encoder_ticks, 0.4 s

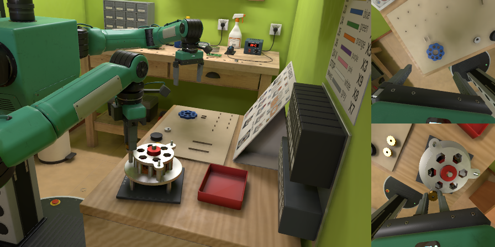R joints 78 47 -68 120 -90 105 -150, 490 -200 117, 0 1 -100, 65 -76 -1, 23. L joints 87 60 -73 110 94 -104 11, 534 321 156, 0 0 -100, -64 -77 0, 110. Torso joints 520. Camera 766 -878 503, -17 90 -41, 98 21 6
2935,2588,1277,3411,1019,3242,344,23,3036,2726,1222,3301,3113,860,2171,110,520

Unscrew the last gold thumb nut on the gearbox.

2936,2587,1277,3410,1020,3243,345,39,3036,2726,1223,3301,3114,860,2171,110,519
